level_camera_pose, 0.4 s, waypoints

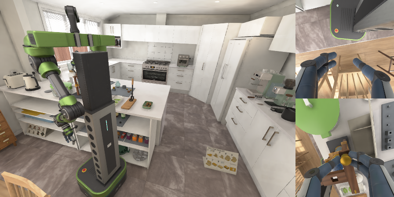R -953 448 1670, 0 100 0, 43 0 90, 18, tips 0 -17 144, 12 18 145, -12 18 145. L -631 835 800, 0 100 0, 86 0 -51, 40, tips 0 29 145, 12 -28 146, -12 -28 146. Base. Camera 1675, 2 44 90, 100 -4 0
R262612668500600500543500590018t500500500i500500500m500500500 L342709450500600500586500449040t500500500i500500500m500500500 B500500500

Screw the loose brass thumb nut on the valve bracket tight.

R262613668500600500556500583002t500527487i500477491m500476490 Li500501500m500501500
